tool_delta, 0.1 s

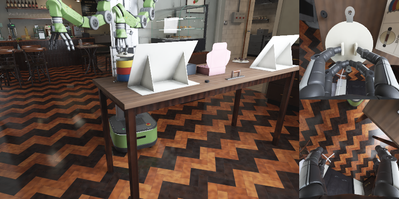R -561 108 1273, 0 100 0, 93 0 -38, 126, tips 18 -74 147, 18 74 147, -18 74 147, -18 -74 147. L -189 148 1325, 0 100 1, 51 0 -86, 32, tips 18 24 146, 18 -25 146, -18 -5 140, -18 5 140. Base. Camera 1160, -1 34 94, 100 2 0

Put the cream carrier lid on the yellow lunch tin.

R500500500i500500500m500500500r500500500 L500500504500500500485t500470487i500541479m500519489r500481489 B500500500
